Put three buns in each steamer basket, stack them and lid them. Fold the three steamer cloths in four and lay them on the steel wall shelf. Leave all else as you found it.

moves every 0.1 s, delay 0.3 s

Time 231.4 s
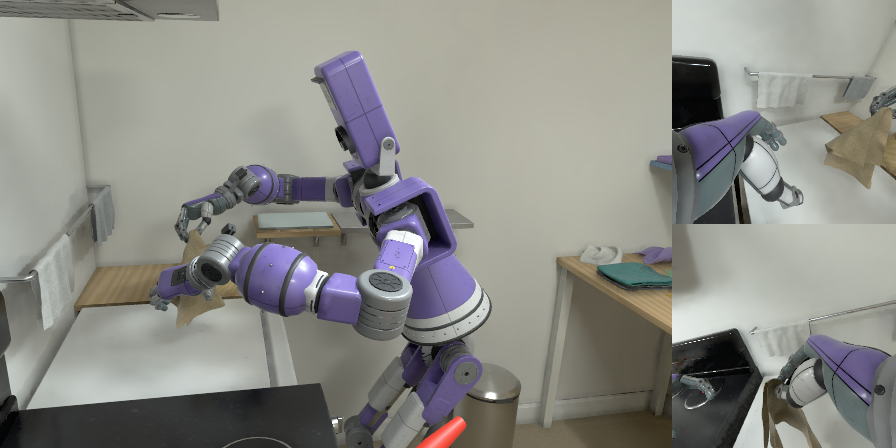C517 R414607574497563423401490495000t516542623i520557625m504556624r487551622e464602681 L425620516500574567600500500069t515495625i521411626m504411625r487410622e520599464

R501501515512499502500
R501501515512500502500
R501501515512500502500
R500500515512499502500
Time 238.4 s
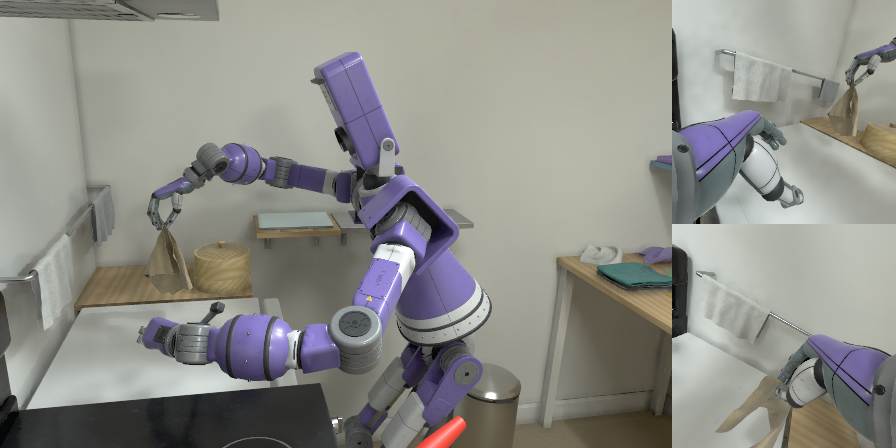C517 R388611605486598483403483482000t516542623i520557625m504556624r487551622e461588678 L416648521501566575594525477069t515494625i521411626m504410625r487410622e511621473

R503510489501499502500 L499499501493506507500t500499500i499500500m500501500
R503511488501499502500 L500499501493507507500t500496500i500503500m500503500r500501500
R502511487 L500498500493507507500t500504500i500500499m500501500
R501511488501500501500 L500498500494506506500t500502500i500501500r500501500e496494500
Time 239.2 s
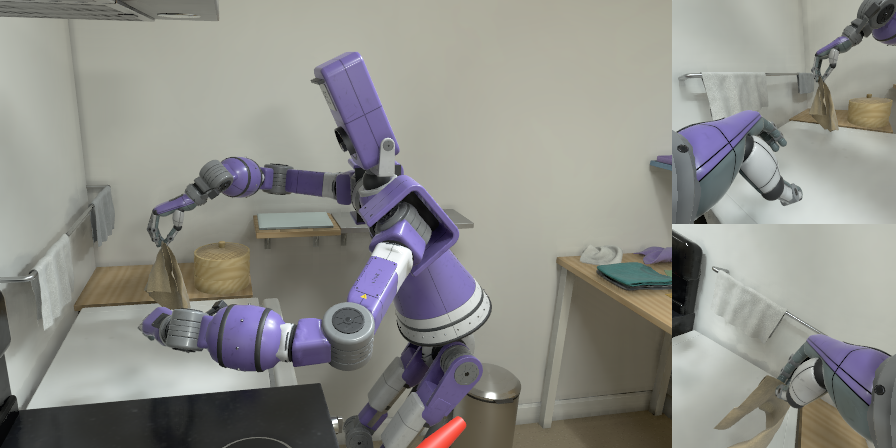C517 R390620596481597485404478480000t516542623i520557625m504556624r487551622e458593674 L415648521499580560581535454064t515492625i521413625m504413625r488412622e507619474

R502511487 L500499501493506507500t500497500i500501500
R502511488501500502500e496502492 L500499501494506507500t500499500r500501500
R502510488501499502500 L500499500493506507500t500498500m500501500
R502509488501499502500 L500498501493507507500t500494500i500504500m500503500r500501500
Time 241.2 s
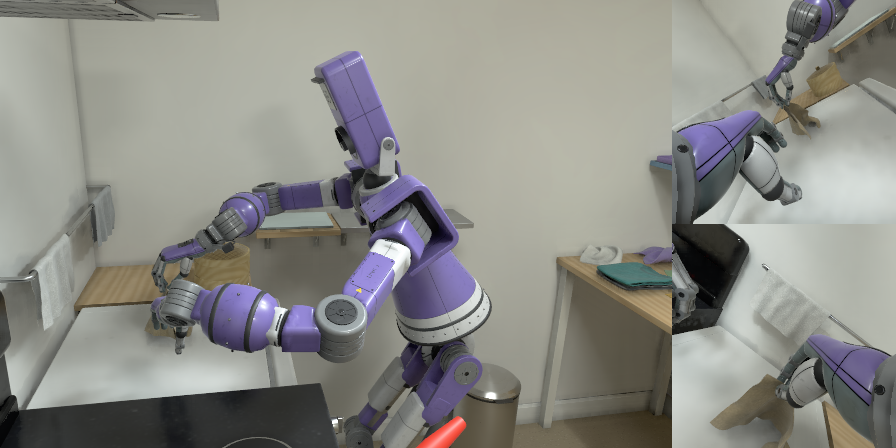C517 R398642573468594490410467473000t516542623i520557625m504556624r487551622e453605659 L415646521483594529546534418060t515491625i521416625m504415625r488415622e504616474

R513509495500498502500
R513509495500498502500
R513509494499497502500
R513510494499497502500
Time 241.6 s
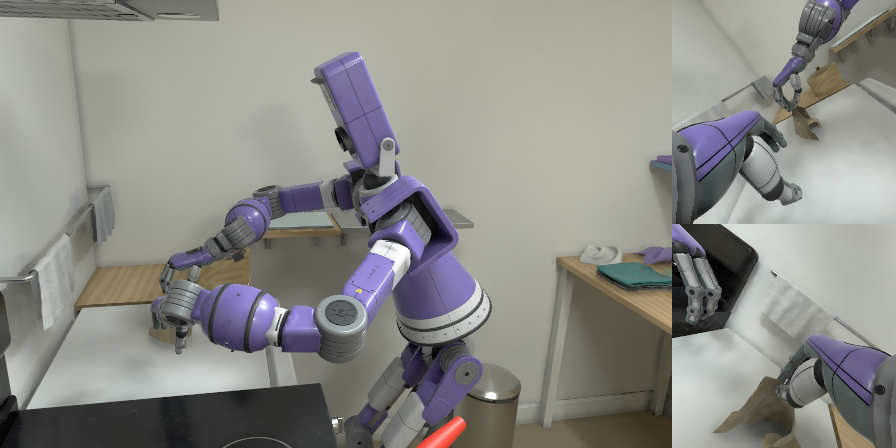C517 R403646571465593487412463470000t516542623i520557625m504556624r487551622e454608659 L415646521483594529546534418060t515491625i521416625m504415625r488415622e504616474

R513510494499498502500
R512509494499498502500
R513509495499498502500
R513509495499497503500m500496499e503505500
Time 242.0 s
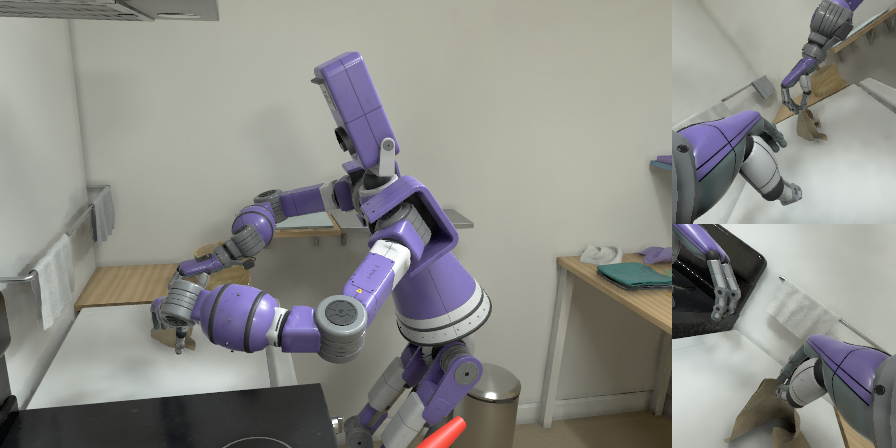C517 R409650568463592485415460467000t516542623i520557625m504556624r487551622e455613659 L415646521483594529547534418060t515491625i521416625m504415625r488415622e504616474

R513509495
R513509495499498502500
R513510495499497502500
R512508494499497503500t501512495
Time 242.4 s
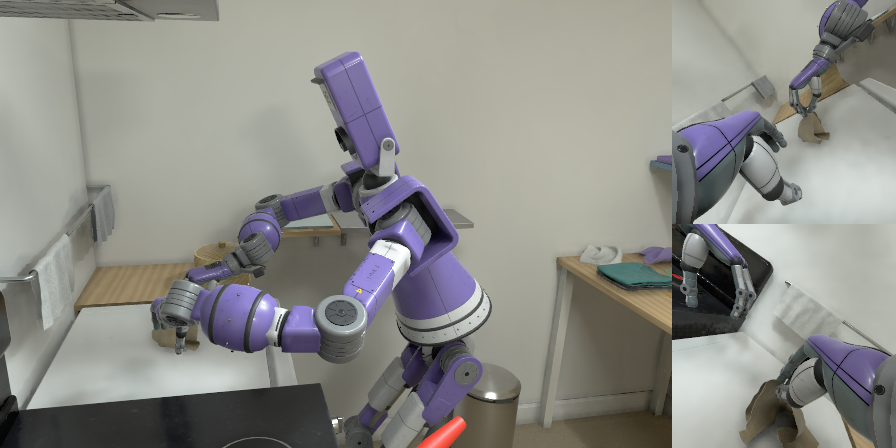C517 R414653566461590483417457465000t516542623i520557625m504556624r487551622e456615659 L415646521483594529547534418060t515491625i521416625m504415625r488415622e504616474

R509506495500498502500
R507505496500499501500
R503503498
hold
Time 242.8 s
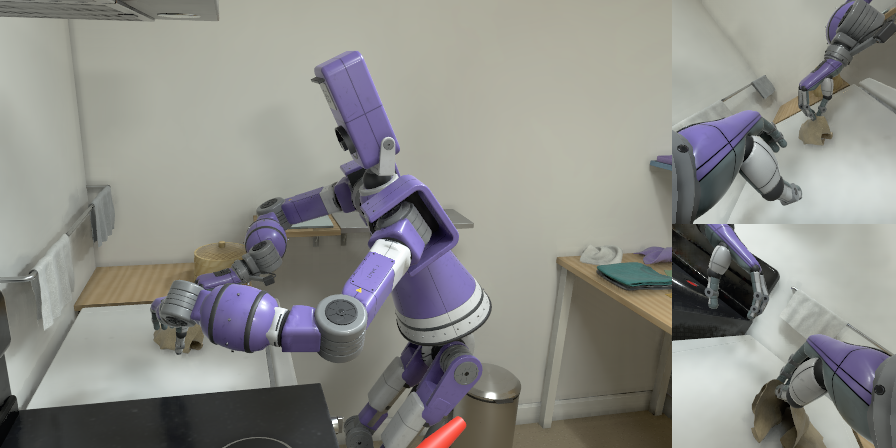C517 R419657564458588480420453463000t516542623i520557625m504555625r487551622e457619659 L415646521483594529547534418060t515491625i521416625m504415625r488415622e504616474

R500500500
hold
hold
R499496501 L501500499501498499500
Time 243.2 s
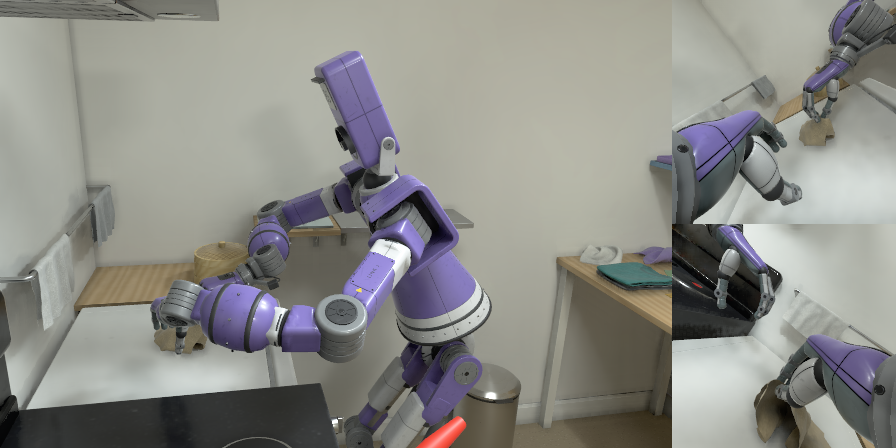C517 R421658563458588480420453462000t516542623i520557625m504555625r487551622e458620658 L415646521483594529547534418060t515491625i521416625m504415625r488415622e504616474

R498492502500501499500 L501499499503497498500m500501500
R497488503500503498500 L502498499504496496500
R496485502499504497500 L503498499506494495500m500501500r500501500
R494480503499505496500e493486498 L504498499507492493500t500495500i500503500m500501500
R492476504499506495500 L505498498508491492500t500499500i500501500r500501500
R492474504499506495500 L505497498509491492500t500497500i500502500m500502500
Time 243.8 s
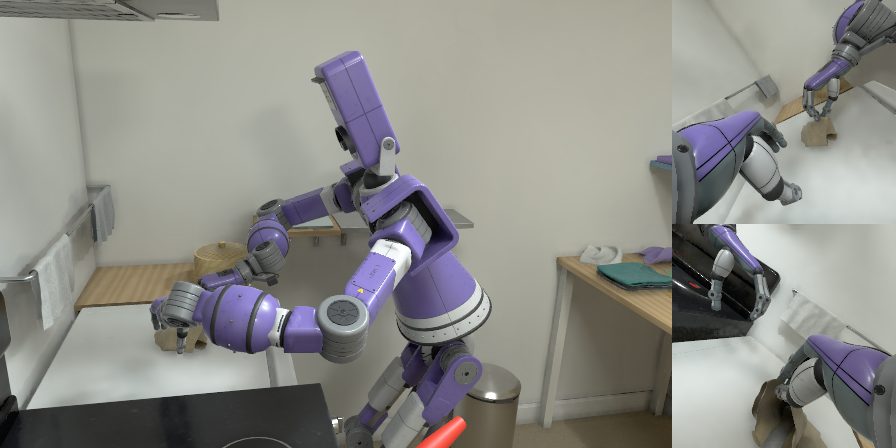C517 R420655564459589480419454464000t516542623i520557625m504555625r487551622e457619659 L416646521485594532550535421060t515491625i521416625m504416625r488415622e505616474

R492474504500506495500 L504497499509491492500t500500499m500501500r500501500
R491474504500506495500 L504498498509490491500t500501500i501500500
R491474504499506495500e494483495 L504497498509490491500t500501500i501500500r500501500
R492475503499506495500e494483494 L505498498509490492500
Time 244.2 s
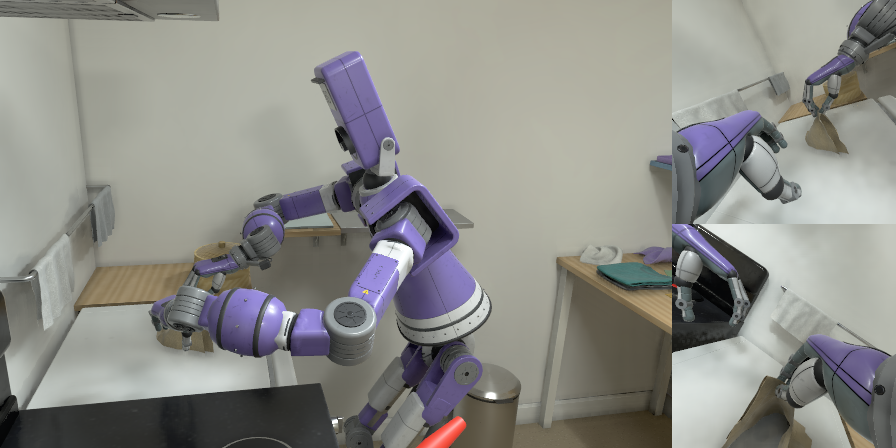C517 R417646565463591482414459471000t516542623i520557625m504555625r487551622e455613658 L418645521490591541563538432057t515489625i521417625m504417625r488416622e508617472

R493474502499507495500e494483493 L505498498509490492500t500499500i499501500r500501500
R493475503499506495500 L505498498509491492500
R493474504498506496500 L505497498509491491500r500501500
R494475503497506497500 L506497499509491492500m500501500
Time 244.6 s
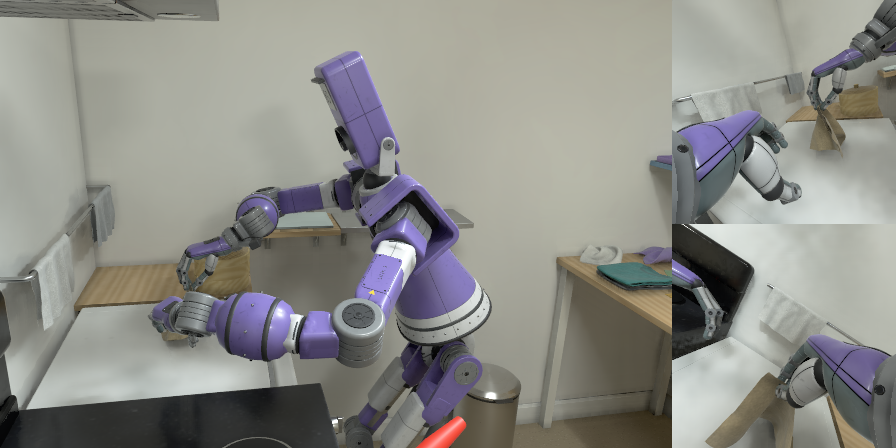C517 R413634567469594485408466480000t516542623i520557625m504555625r487551622e452605655 L420644520494585553578537449057t515489624i522418625m504417625r488417622e513616470

R496474501496506497500 L506497499509490492500t500499500r500501500
R496473500496506497500 L506498499509490491500
R495473501497506497500e496485494 L505498499509491491500
R495474501497506498500e497484493 L505498499509491492500i500501500m500501500e511492494
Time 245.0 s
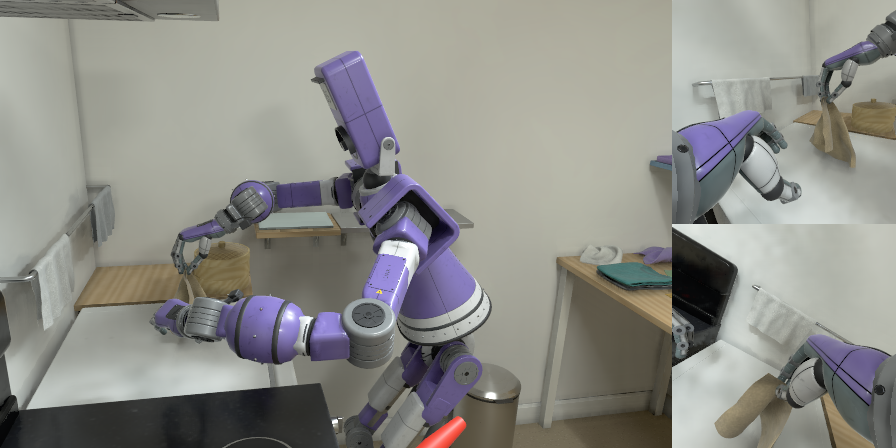C517 R411625568473595484405471488000t516542623i520557625m504555625r487551622e451602653 L422642520496578562586534463055t515488624i521418625m504418625r488417622e517615469

R495475501497506498500e497485493 L506498498509490492500r500501500
R495474500496506497500 L506497498509490492500t500495500i500503500m500502500
R494474501496506497500 L506499499509490491500t500499500i500501500m500501500
R495473501497506497500i500490497 L505497499509491492500
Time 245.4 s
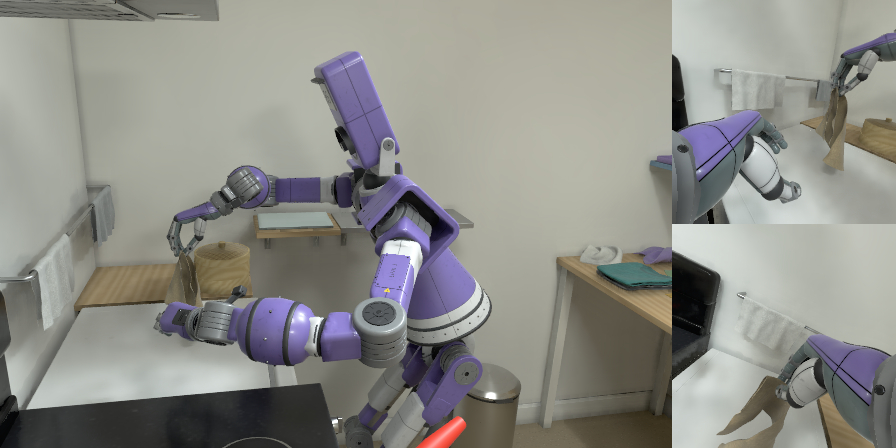C517 R409614568475595482403475498000t515542623i520557625m504555625r487551622e449596651 L424641520495570571594527480054t515488624i521419625m504418625r488418622e521613466

R495475501497506497500 L505498499509491492500t500501500r500501500
R496476500497505498500 L506498498509490491500
R497481500497504498500 L506498499509490491500t500499500i500501500m500501500
R498486500498504499500m500496498 L505498499508492493500
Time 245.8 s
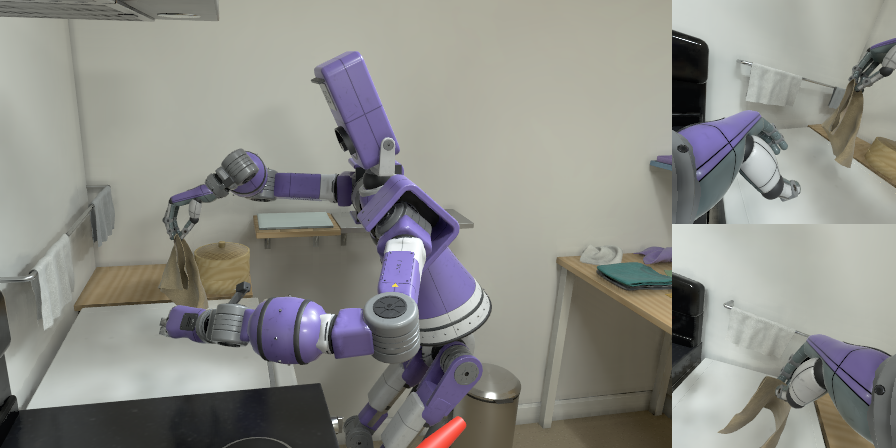C517 R407604568478595479402479507000t515542623i520557625m504555625r487551622e448591647 L427640520492561579598517496051t515486624i521420625m504420625r488419622e526610464

R498491500 L504499500506494494500
R498494499499501500500 L503499499505495495500
R499498500 L502499499503496497500
L501500500502498499500
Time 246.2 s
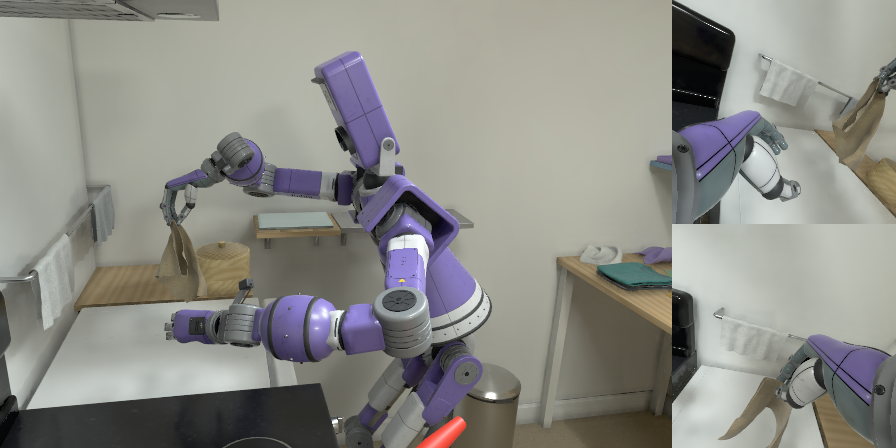C517 R406595568480595477403483514000t515542623i521556625m504555625r487551622e448586644 L429638520487551585599506511050t515486624i520421626m504420625r488419622e530607463

hold
hold
hold
hold
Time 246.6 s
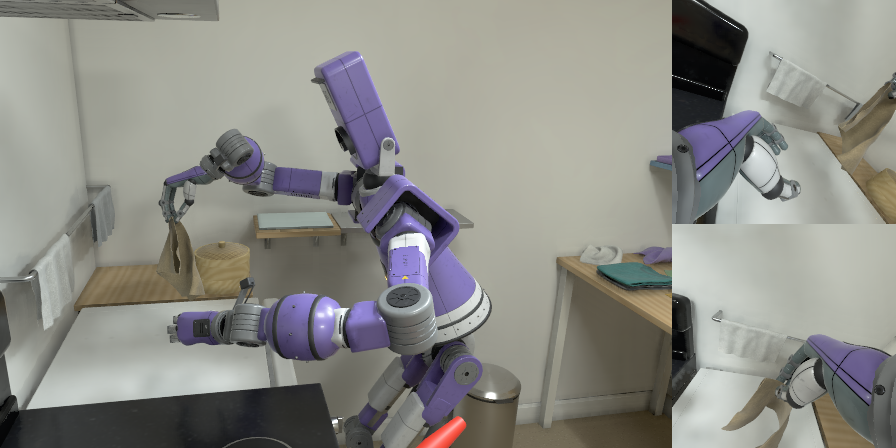C517 R406594568480595476403483515000t515542623i521556625m504555625r487551622e448586644 L430638520485547587599501517050t515486624i520421626m504421625r488420622e532605463

hold
hold
hold
hold
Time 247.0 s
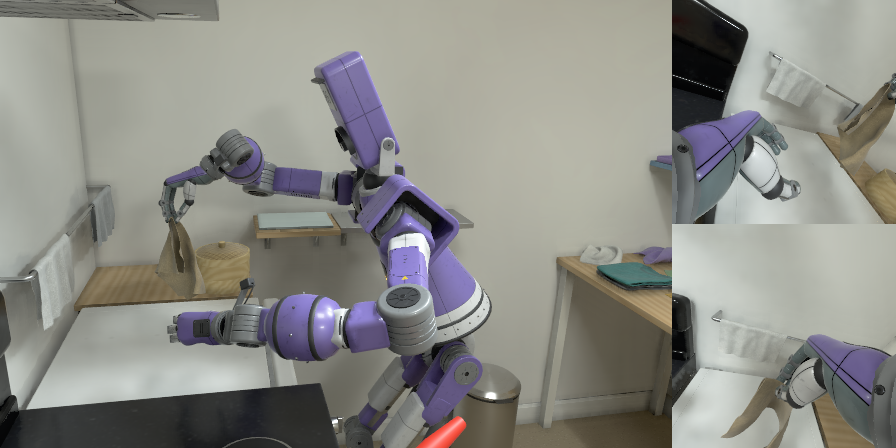C517 R406594568479595476403483515000t515542623i521556625m504555625r487551622e448586644 L429638520485547587599501517050t515486624i520421626m504421625r488420622e532605463

hold
hold
hold
hold
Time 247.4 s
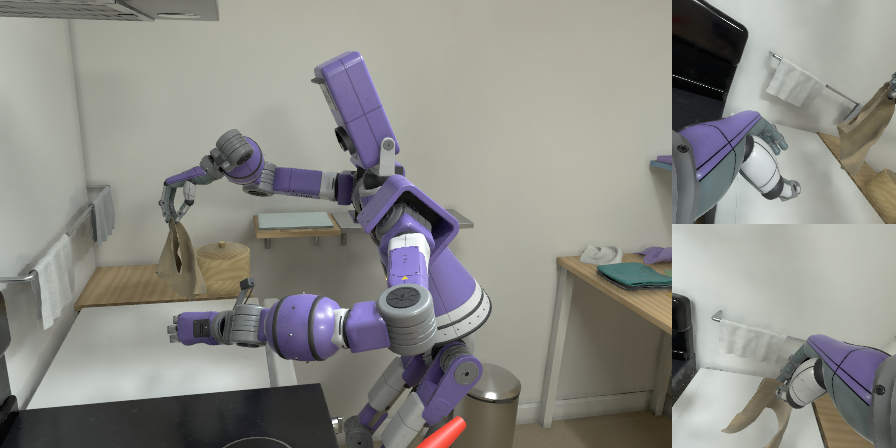C517 R406594568479595476403483515000t515542623i521556625m504555625r487551622e448586644 L429638520485547587599501517050t515486624i520421626m504421625r488420622e532605463

hold
hold
hold
hold
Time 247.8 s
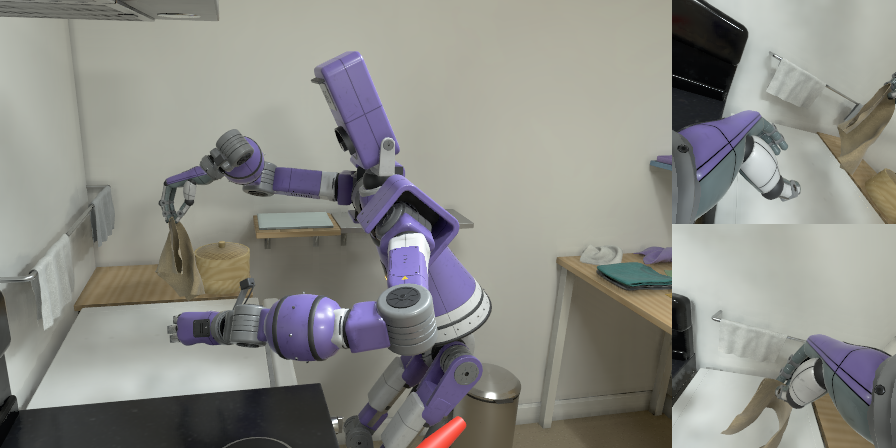C517 R406594568479595476403483515000t515542623i521556625m504555625r487551622e448586644 L429638520485547587599501517050t515486624i520421626m504421625r488420622e532605463

hold
hold
hold
hold
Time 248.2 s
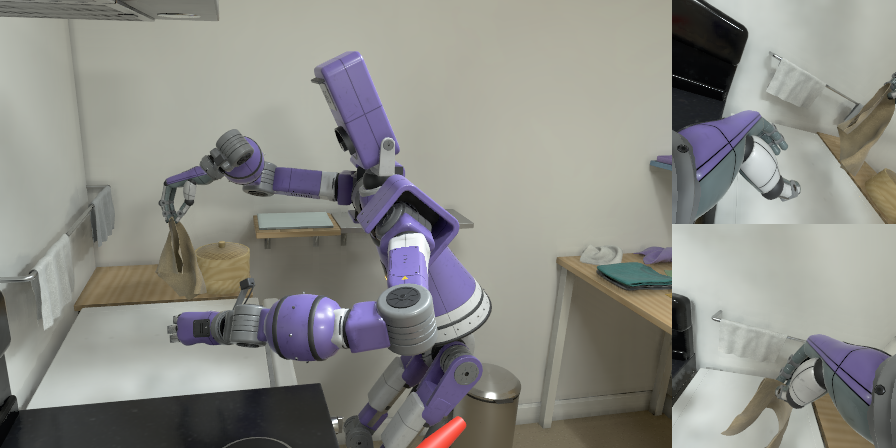C517 R406594568479595476403483515000t515542623i521556625m504555625r487551622e448586644 L429638520485547587599501517050t515486624i520421626m504421625r488420622e532605463

hold
hold
hold
hold
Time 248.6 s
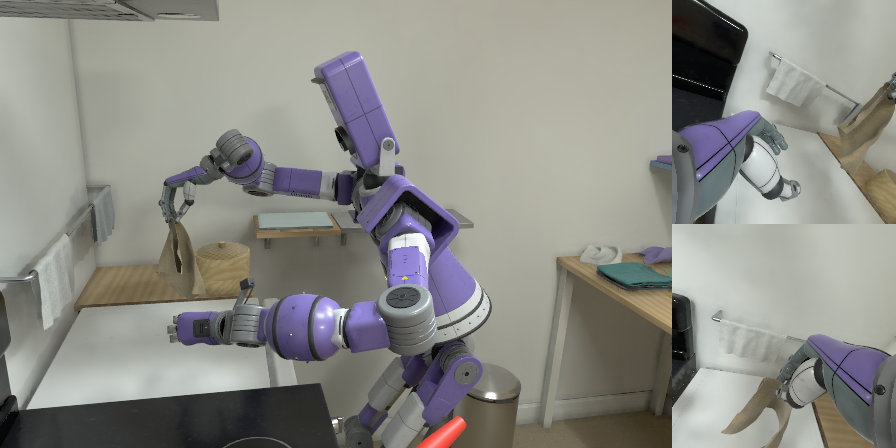C517 R406594568479595476403483515000t515542623i521556625m504555625r487551622e448586644 L429638520485547587599501517050t515486624i520421626m504421625r488420622e532605463

hold
hold
hold
hold
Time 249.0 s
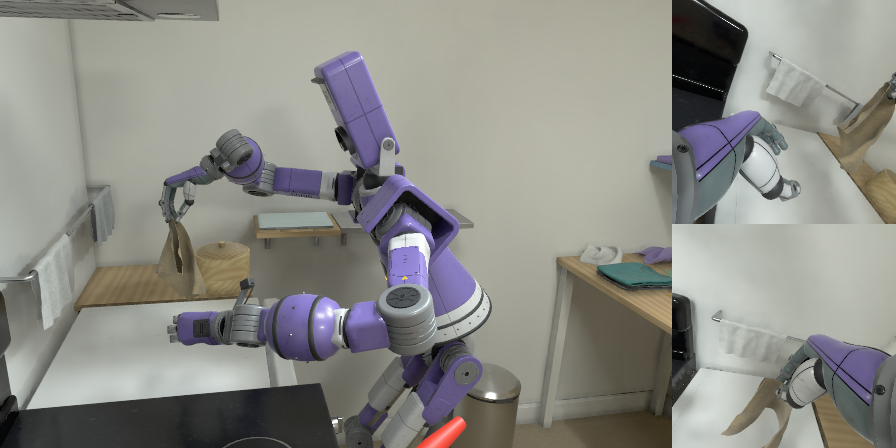C517 R406594568479595476403483515000t515542623i521556625m504555625r487551622e448586644 L429638520485547587599501517050t515486624i520421626m504421625r488420622e532605463

L498497503500499500500
L497494506501498500500t500501500i501499500m500499500
L495490510502497500500
L493488513502496500500t500502500i500498500r500499500
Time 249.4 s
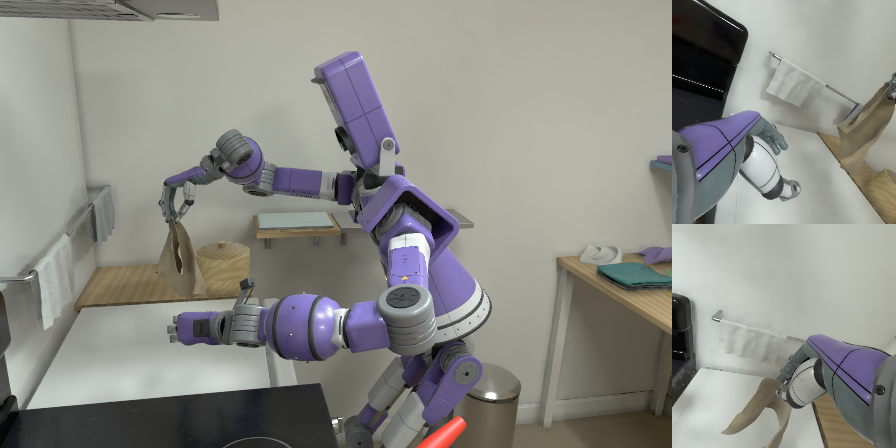C517 R406594568479595476403483515000t515542623i521556625m504555625r487551622e448586644 L429638520485547587599501517050t515486624i520421626m504421625r488420622e532605463

L492487515502495501500i500499500m500499500
L493487515502495501500i500499500m500499500
L493487514502495500500
L493487514502495500500t500501500i500499500m500499500r500499500
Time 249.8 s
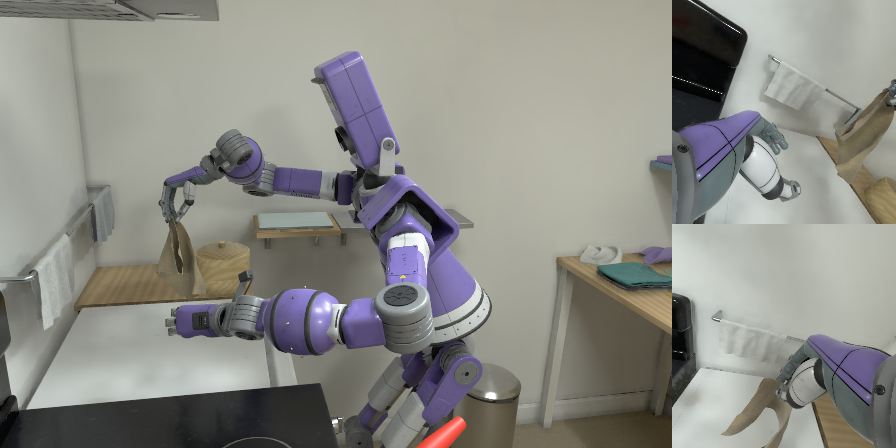C517 R406594568479595476403483515000t515542623i521556625m504555625r487551622e448586644 L427634524481545587598500521051t515486624i521420626m504420625r488419622e530604463

L493487515503496501500m500499500
L493487516503496501500t500502500i500498500m500498500r500498500
L493487515502495500500t500501500i500499500m500499500
L493488514502495500500t500501500i500499500m500499500
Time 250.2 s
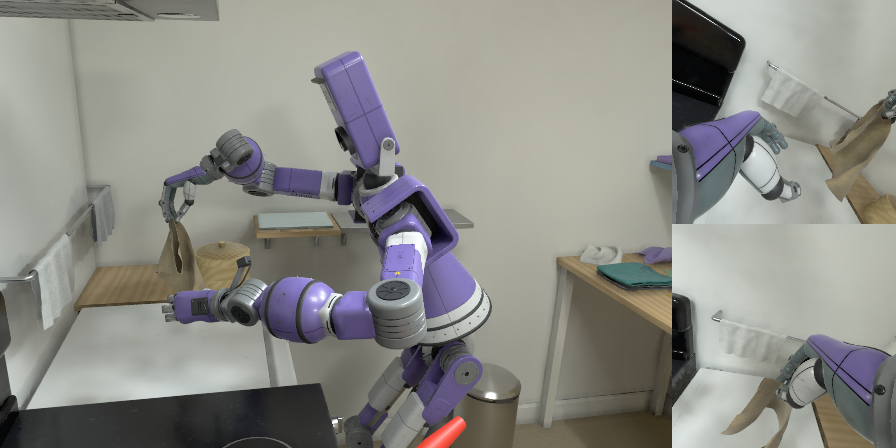C517 R406594568479595476403483515000t515542623i521556625m504555625r487551622e448586644 L424629529475543587596500527053t515487624i521419626m504419625r488419622e527602463

L493487514502495501500t500501500i500499500e490509505
L492487514503495501500m500499500r500499500e489509505
L492487514503495501500t500501500i500499500m500499500
L492489515502496500500t500501500i500499500m500499500
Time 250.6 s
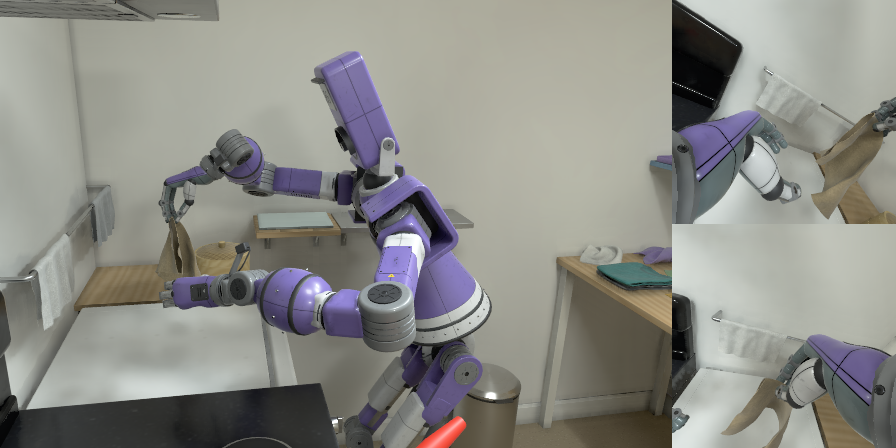C517 R406594568479595476403483515000t515542623i521556625m504555625r487551622e448586644 L420624536469540586594500533056t515489624i521418626m504418625r488417622e523605464

L492488513502496501500m500499500r500499500
L494490510502496501500
L496493507
L497495505501498500500
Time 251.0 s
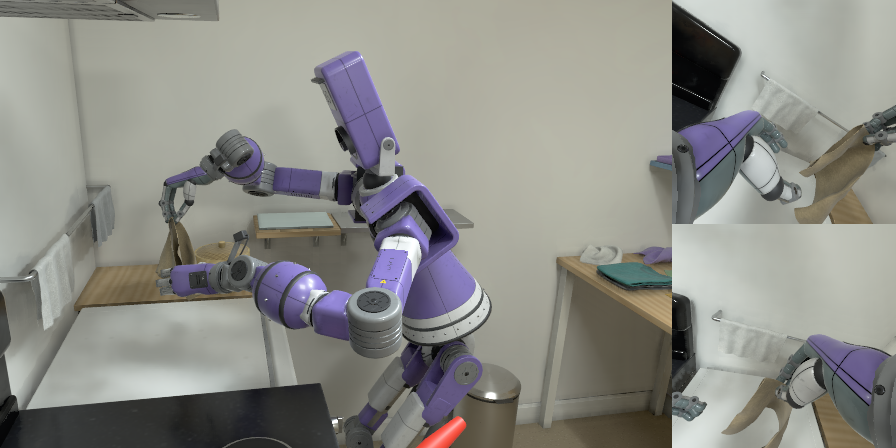C517 R406594568479595476403483515000t515542623i521556625m504555625r487551622e448586644 L417618541463537586592500539058t515490624i521417626m504417625r488416622e517609466

L498497503
hold
hold
hold
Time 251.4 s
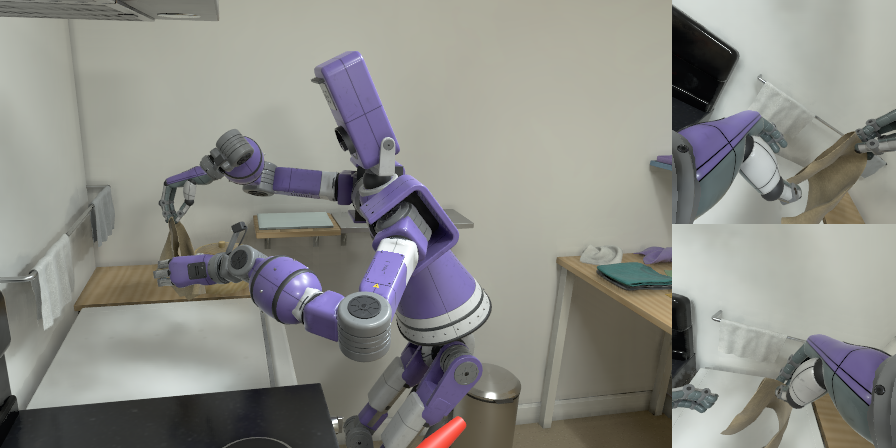C517 R406594568479595476403483515000t515542623i521556625m504555625r487551622e448586644 L414615545459534585590500543059t515490624i521416626m504416625r488415622e514612468

L499500502500502500500
L497500504500505500500i500501500m500501500r500501500
L496500506500508500500
L495501507500510500500t500499500i499500500r500502500
L495502508500511500500t500495500i500502500m500501500
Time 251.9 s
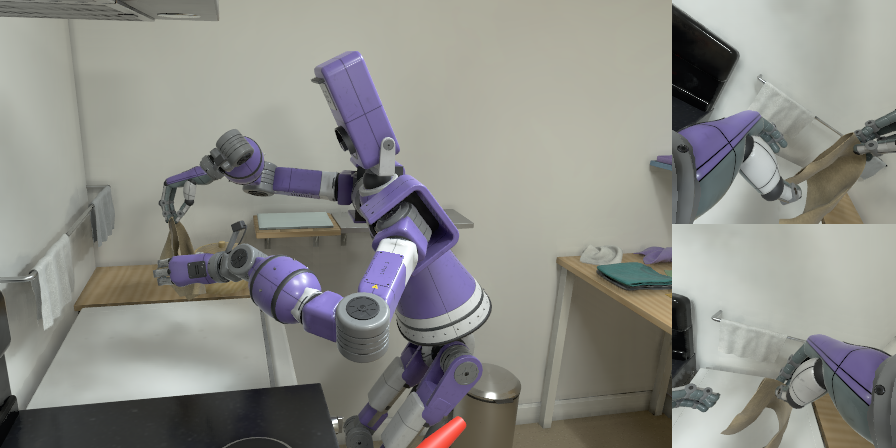C517 R406594568479595476403483515000t515542623i521556625m504555625r487551622e448586644 L414615546461534585591500542059t515490624i521416626m504416625r488415622e513612469

L495502509500511500500t500498500m500502500
L495502508499511500500t500497500i500502500
L494502508499511500500t500501500r500501500
L494501508500510500500t500501500
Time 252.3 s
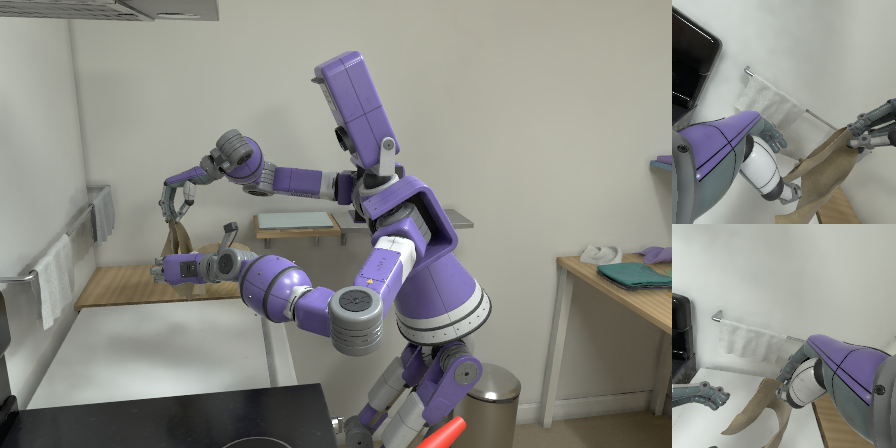C517 R406594568479595476403483515000t515542623i521556625m504555625r487551622e448586644 L413615548471534590595500531057t515489624i521417626m504417625r488417622e510609469

L495501508500510500500t500499500r500502500
L495501509500511500500t500495500i500503500m500502500
L494502509500511500500t500499500i500502500
L495501508500509500500t500496500i500503500
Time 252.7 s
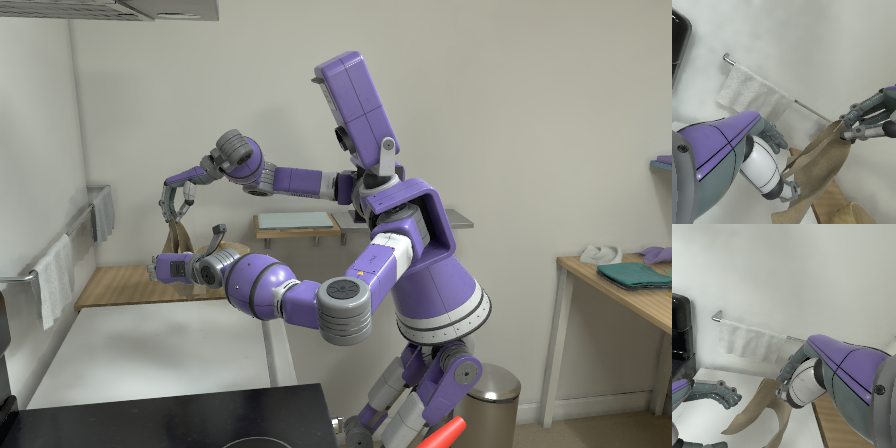C517 R406594568479595476403483515000t515542623i521556625m504555625r487551622e448586644 L411616552485535593599500516054t515487624i521419626m504419625r488418622e505606470

L497501506500508500500t500501500i501500500r500501500
L498500504500506500500i500499500
L498501503500504500500i500499500
L499500502
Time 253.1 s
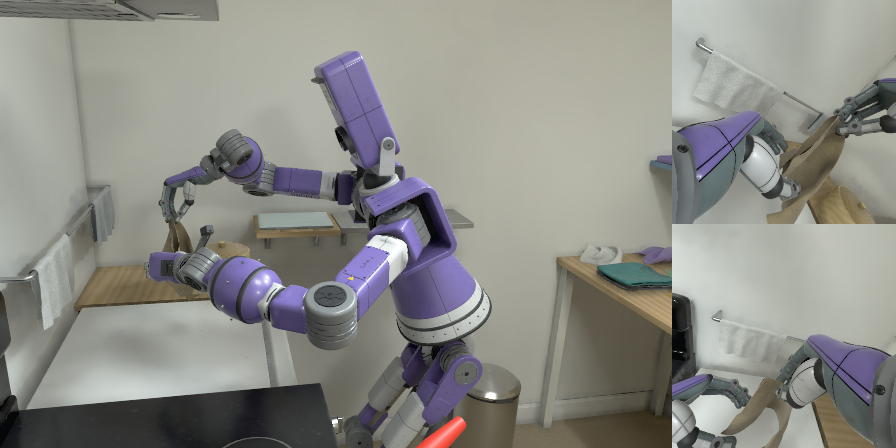C517 R406594568479595476403483515000t515542623i521556625m504555625r487551622e448586644 L409616555499535594600500501049t515485624i521421626m504420625r488419622e499610475

hold
hold
hold
hold
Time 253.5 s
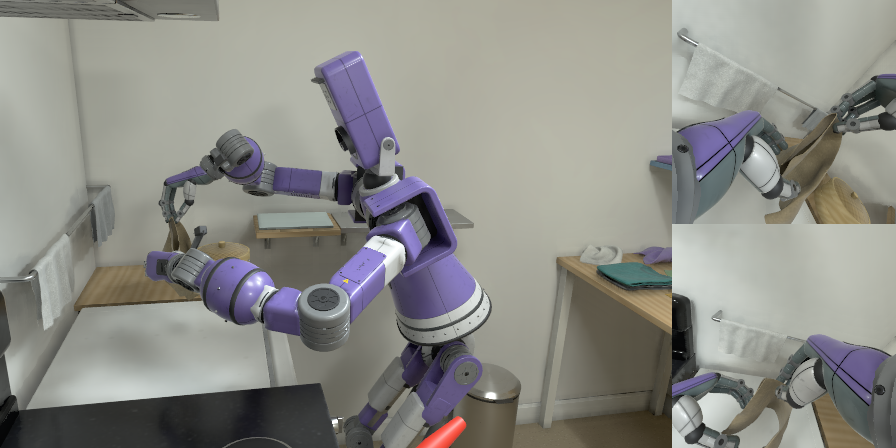C517 R406594568479595476403483515000t515542623i521556625m504555625r487551622e448586644 L408617557505534594600500494050t515485624i521421626m504420625r488420622e496612477

hold
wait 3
L500501496501501500500
L501502492i500501500m500501500
L501503488501502500500
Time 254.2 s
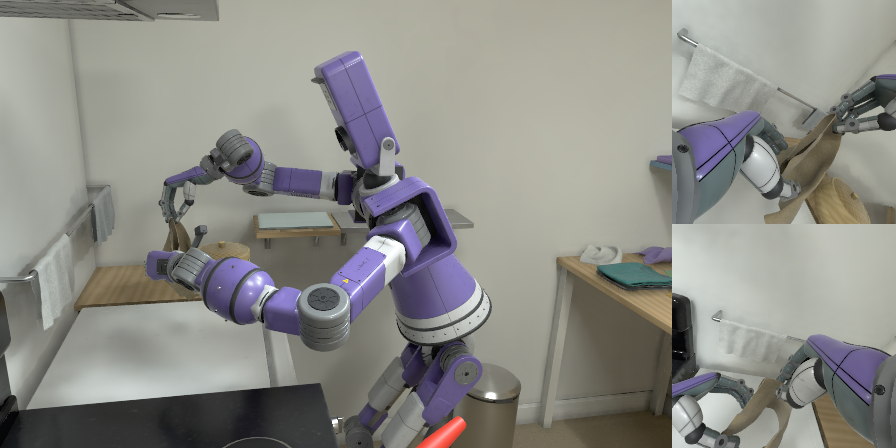C517 R406594568479595476403483515000t515542623i521556625m504555625r487551622e448586644 L408616557505535594600500495050t515485624i521421626m504420625r488420622e496612477

L502503485501503500500t500499500r500501500
L502506484502504500500
L503508486503504500500r500502500e505507500
L504512493505505499500t500495500i500503500m500502500e502510503
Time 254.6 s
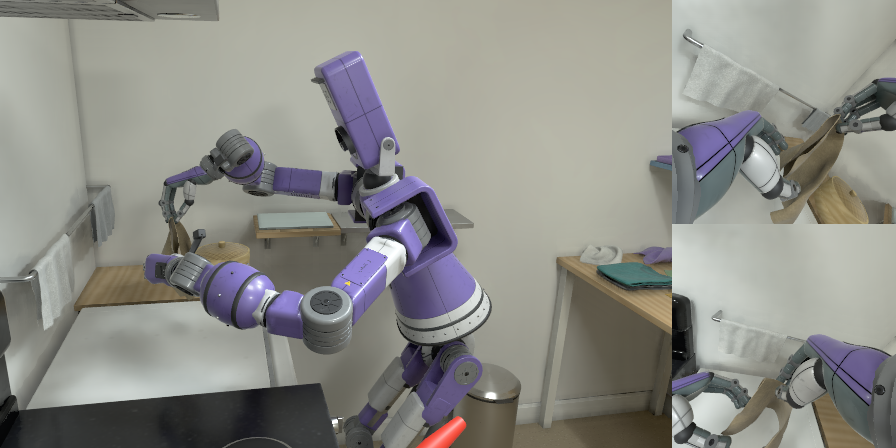C517 R406594568479595476403483515000t515542623i521556625m504555625r487551622e448586644 L409617553507533594600500492049t515485624i521421626m504421625r488420622e498613477

L505515499505506499500t500498500i500502500r500502500
L505518505505507499500t500496500i500503500
L504516506505506499500t500500499i500501500
L504517508505506499500t500501500m500501500
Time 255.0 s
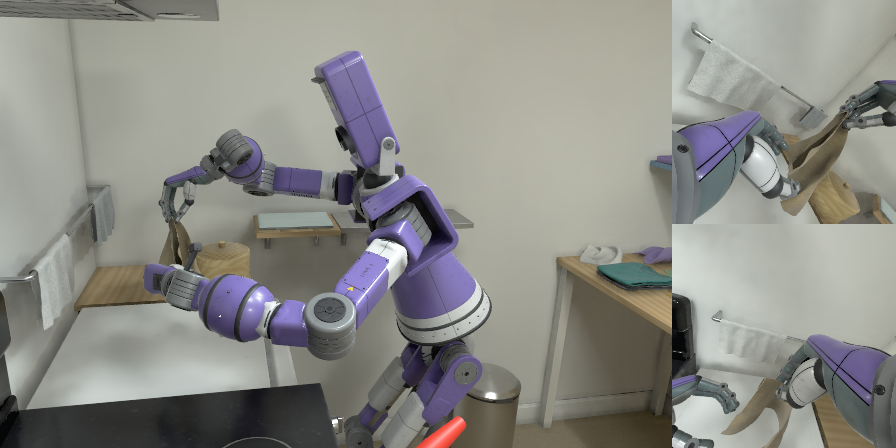C517 R406594568479595476403483515000t515542623i521556625m504555625r487551622e448586644 L411621549514528595599500486045t515483625i521423626m504422625r488422622e499617477

L504515508504505499500t500501500i500501500r500501500
L505514510504505499500m500501500
L505512511503505499500r500502500
L506509514502503499500t500499500m500501500
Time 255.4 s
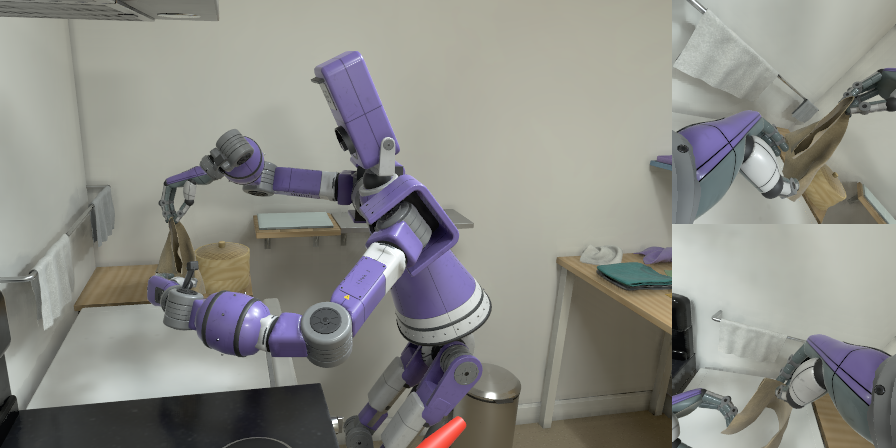C517 R406594568479595476403483515000t515542623i521556625m504555625r487551622e448586644 L413628551522522595597500477043t515482624i521424626m504424625r488423622e498623481

L506507515
L506505516m500501500
L505502516
L505502515
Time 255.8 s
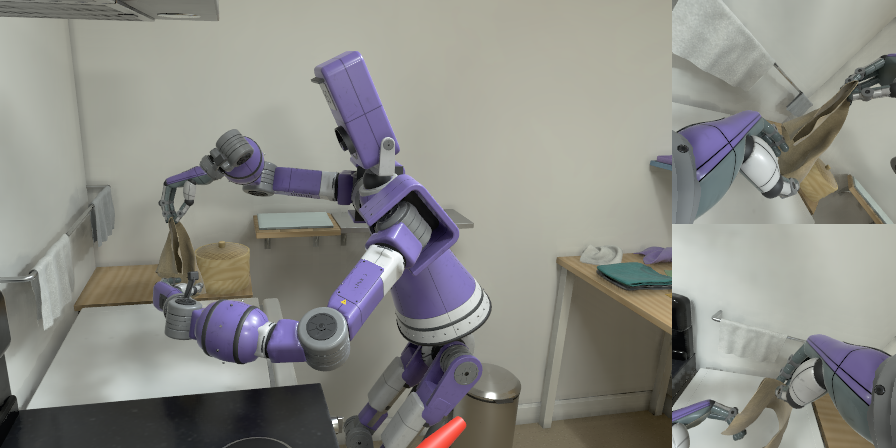C517 R406594568479595476403483515000t515542623i521556625m504555625r487551622e448586644 L415632557527518595596500472042t515482624i521425626m504425625r488425622e497627485

L505502512i500501500
L504502509t500499500e499499500
L502501506
hold
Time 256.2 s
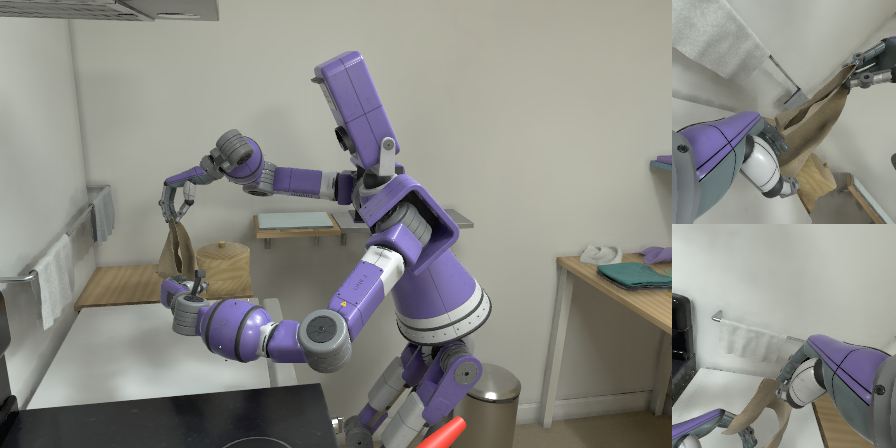C517 R406594568479595476403483515000t515542623i521556625m504555625r487551622e448586644 L417633563527518595596500472041t515482624i521425626m504425625r488425622e497629486

L500500501
hold
hold
Lt500498500i500503500m500503500r500503500
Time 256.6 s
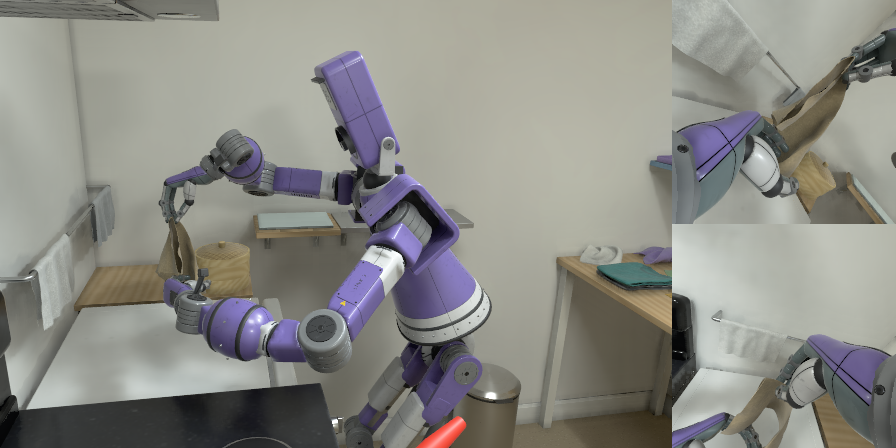C517 R406594568479595476403483515000t515542623i521556625m504555625r487551622e448586644 L418633565527518595596500472040t515481624i521426626m504425625r488425622e497629486

Li500502500m500501500r500504500
Lt500492499i500505499m500502499
Lt500499500i500501500m500501500
Lt500495499i500504499m500502499
Lt500501500i500499500m500501500
Lt500498500i500501500r499504500
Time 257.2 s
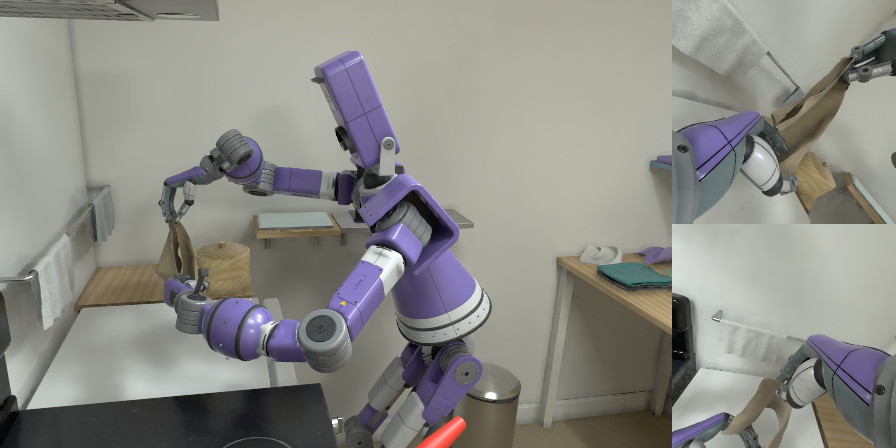C517 R406594568479595476403483515000t515542623i521556625m504555625r487551622e448586644 L418633565527518595596500472033t515476624i521430625m504427625r488429622e497629486

Lt500494499i500503500m500501500
Lt500497501m500504501
hold
Lt500503501i500499501m500501501
Lt500494499i500503500m500501499
